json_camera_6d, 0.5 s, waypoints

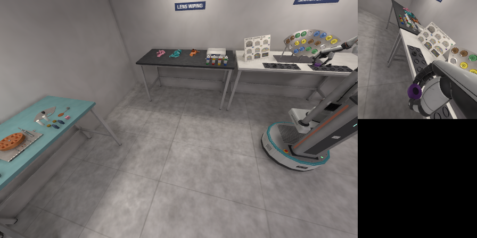R 1544 -613 1321, 6 68 73, -57 -58 58, 43, tips 22 34 176, 34 99 178, 9 97 178, -14 61 79, -31 59 72. Base. Camera 1618, -6 -68 -73
{"arm": {"position": [1.544, -0.613, 1.321], "rotation": [-0.817, 0.453, -0.358, -0.574, -0.576, 0.581], "gripper": 0.043, "thumb": [0.022, 0.034, 0.176], "index": [0.034, 0.099, 0.178], "middle": [0.009, 0.097, 0.178], "ring": [-0.014, 0.061, 0.079], "little": [-0.031, 0.059, 0.072]}, "base": [0.000, 0.000, 0.000]}

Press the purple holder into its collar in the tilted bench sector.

{"arm": {"position": [1.544, -0.614, 1.322], "rotation": [-0.816, 0.452, -0.359, -0.575, -0.575, 0.582], "gripper": 0.028, "thumb": [0.023, 0.053, 0.172], "index": [0.032, 0.087, 0.176], "middle": [0.009, 0.089, 0.175], "ring": [-0.015, 0.061, 0.079], "little": [-0.031, 0.059, 0.072]}, "base": [0.131, -0.003, -0.007]}
